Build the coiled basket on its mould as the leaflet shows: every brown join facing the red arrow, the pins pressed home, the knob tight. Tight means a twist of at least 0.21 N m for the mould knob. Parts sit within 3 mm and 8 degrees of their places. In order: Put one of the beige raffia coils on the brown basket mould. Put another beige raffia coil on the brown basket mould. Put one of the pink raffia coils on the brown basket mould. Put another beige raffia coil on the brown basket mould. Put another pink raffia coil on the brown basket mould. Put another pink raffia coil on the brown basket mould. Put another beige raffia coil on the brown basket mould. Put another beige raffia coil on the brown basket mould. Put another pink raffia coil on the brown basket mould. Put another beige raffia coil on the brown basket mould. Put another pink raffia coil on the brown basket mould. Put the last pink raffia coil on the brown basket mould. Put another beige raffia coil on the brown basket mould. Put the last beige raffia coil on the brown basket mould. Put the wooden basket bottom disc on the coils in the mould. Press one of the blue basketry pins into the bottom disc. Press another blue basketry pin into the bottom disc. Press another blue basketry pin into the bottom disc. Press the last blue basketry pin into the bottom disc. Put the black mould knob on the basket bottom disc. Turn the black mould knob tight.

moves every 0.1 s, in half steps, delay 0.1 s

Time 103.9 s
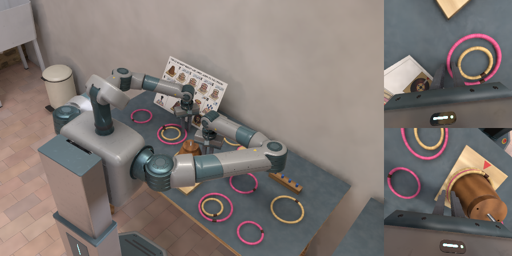C542 R537825558500600500406500533016e592748494 L511849635500600500405500468012e427765637

R522472462500498500500e509484451
R541490431500492500500e511494411
R556508406500482500500e514508379
R566526391500462500500e508520354 L498488499
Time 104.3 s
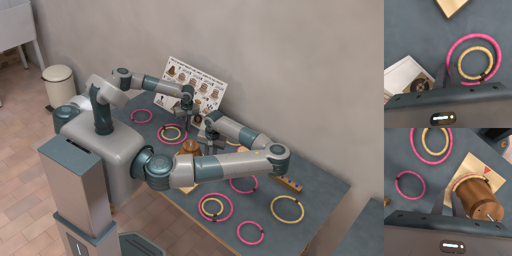C542 R543823549500600501405500530021e594746482 L511849635500600500405500468011e427765637

R572536388500444500500e499522350 L496474499
R573546386500430498500 L487446497500498500500
R571550384500424498500 L476416495500494500500
R567552385498434499500 L464384486500478500500
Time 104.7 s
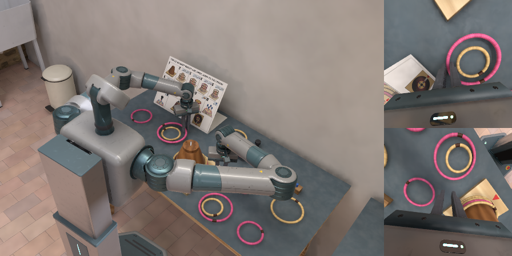C542 R555829531500600501400500496021e594750456 L510842635500600501406500467011e425761638

R561550393498450499500 L456356478498460500500
R550548410 L450340463498438500500
R538542429500486500500 L450334446498420500500
R526530455 L453342425498408500500
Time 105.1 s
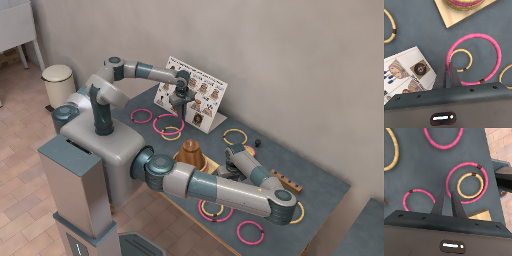C542 R564838516499600500403499475021e589753437 L503818630501600501419501441011e418748641

R515518476 L461354405498402500500e487408497
R505508488 L480376381499400502500e515414486
R499504496 L500398364499400502500e547416472
R498500499 L523438348499400502500
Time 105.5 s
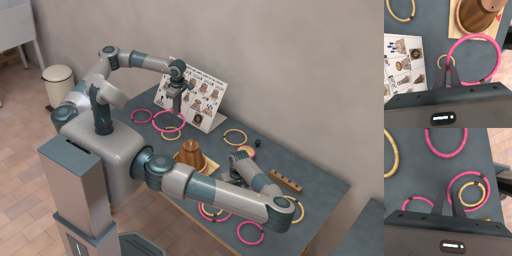C542 R566840513499600500404499474021e587753433 L499797613501600500462501408011e418733640

L538478343499400502500
L540542359498402500500
L533596387498406500500
L522630427500420498500
